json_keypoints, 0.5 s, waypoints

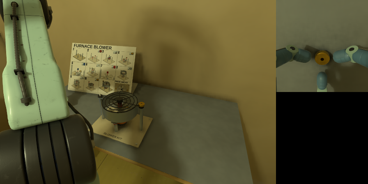R 318 470 17, -1 0 -100, 99 16 -1, 39, tips 0 -27 133, 24 14 132, -24 14 132. Base. Camera -113 -190 526, 78 34 -53, 39 -92 0
{"arm": {"points": [318.7, 469.4, 136.8, 288.6, 465.2, 17.0, 346.5, 474.8, 16.5], "thumb": [0.0, -27.3, 132.6], "index": [23.6, 14.0, 132.4], "middle": [-23.5, 13.8, 132.3]}, "base": [0.0, 0.0, 0.000]}

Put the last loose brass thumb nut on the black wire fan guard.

{"arm": {"points": [318.7, 469.7, 119.3, 288.8, 465.5, -0.4, 346.6, 475.2, -0.9], "index": [23.6, 14.1, 132.3], "middle": [-23.3, 14.1, 132.1]}, "base": [0.1, 0.0, 0.000]}
